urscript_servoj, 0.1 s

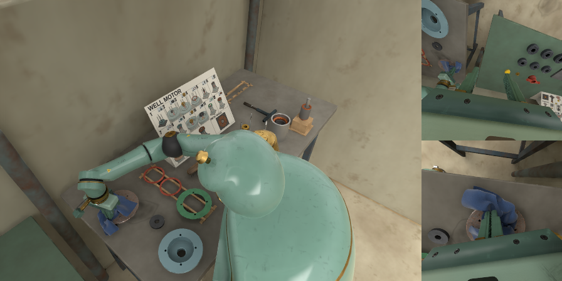R joints 82 17 -79 62 -141 105 -70, 600 -125 36, 0 0 -100, 99 -16 0, 2. L joints 119 67 -80 132 137 -110 78, 406 239 303, 31 -15 -94, 42 91 0, 55. Torso joints 278. Base. Camera 119 330 952, 14 -70 -70, -98 -18 -1
servoj([1.4348, 0.2978, -1.3840, 1.0893, -2.4523, 1.8338, -1.2165]) # right
rq_move(250) # right
servoj([2.0804, 1.1701, -1.3884, 2.3063, 2.3875, -1.9147, 1.3563]) # left
rq_move(127) # left
set_torso([0.278])
set_base([0.000, 0.000, 0.0000])

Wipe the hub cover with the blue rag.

servoj([1.4288, 0.2962, -1.3850, 1.0845, -2.4523, 1.8286, -1.2164]) # right
rq_move(255) # right
servoj([2.0808, 1.1681, -1.3884, 2.3031, 2.3882, -1.9158, 1.3557]) # left
set_base([0.000, 0.000, 0.0002])
